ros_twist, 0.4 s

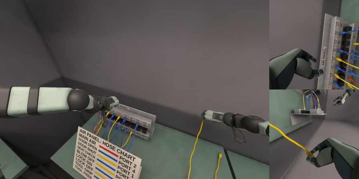R 547 -384 1132, 67 -11 -74, 25 96 8, 4, tips 13 26 104, 13 48 105, 6 38 53, -8 36 47. L 498 178 1202, 35 32 -88, -77 63 -7, 17, tips 12 -19 105, 13 -60 105, 5 -36 62, -8 -34 55. Base. Camera 142 8 1596, 81 9 -58, 11 -99 0

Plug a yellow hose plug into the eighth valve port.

right_twist: {linear: {x: 0.007, y: -0.011, z: 0.138}, angular: {x: -0.03, y: -0.19, z: -0.02}}
right_gripper: {position: 0.000}
right_thumb: {thumb_x: 0.000, thumb_y: 0.000, thumb_z: 0.000}
right_index: {index_x: 0.000, index_y: 0.000, index_z: 0.000}
right_middle: {middle_x: 0.000, middle_y: 0.000, middle_z: 0.000}
right_ring: {ring_x: 0.000, ring_y: 0.000, ring_z: 0.000}
left_twist: {linear: {x: 0.000, y: 0.000, z: 0.000}, angular: {x: 0.00, y: 0.00, z: 0.00}}
left_gripper: {position: 0.017}
left_thumb: {thumb_x: 0.000, thumb_y: 0.000, thumb_z: 0.000}
left_index: {index_x: 0.000, index_y: 0.000, index_z: 0.000}
left_middle: {middle_x: 0.000, middle_y: 0.000, middle_z: 0.000}
left_ring: {ring_x: 0.000, ring_y: 0.000, ring_z: 0.000}
cmd_vel: {linear: {x: 0.000, y: 0.000}, angular: {z: 0.000}}
